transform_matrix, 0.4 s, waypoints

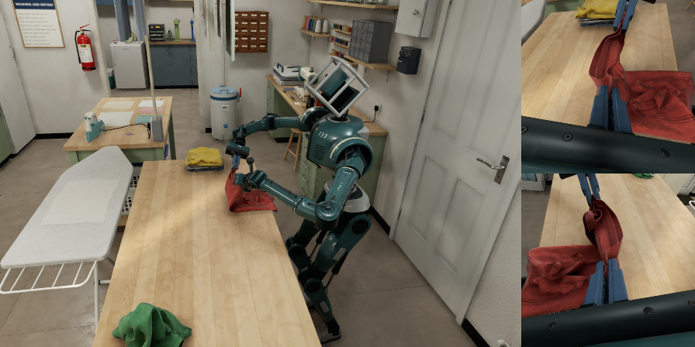R 490 -84 1037, 22 83 -50, 94 -4 34, 4. L 489 73 1035, 22 -84 -50, -94 -4 -34, 3. Base. Camera 675 1443 1790, -18 -87 -46, -98 19 2
right matrix: -0.259 0.940 0.220 0.490 0.549 -0.044 0.835 -0.084 0.794 0.337 -0.505 1.037; gripper: 0.004
left matrix: -0.265 -0.938 0.222 0.489 -0.544 -0.044 -0.838 0.073 0.796 -0.343 -0.499 1.035; gripper: 0.003
base: 0.000 0.000 0.000

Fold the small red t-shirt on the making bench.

right matrix: -0.495 0.834 0.243 0.447 0.542 0.078 0.837 -0.086 0.679 0.546 -0.490 1.023; gripper: 0.000
left matrix: -0.499 -0.832 0.241 0.447 -0.536 0.078 -0.841 0.071 0.681 -0.549 -0.485 1.022; gripper: 0.000
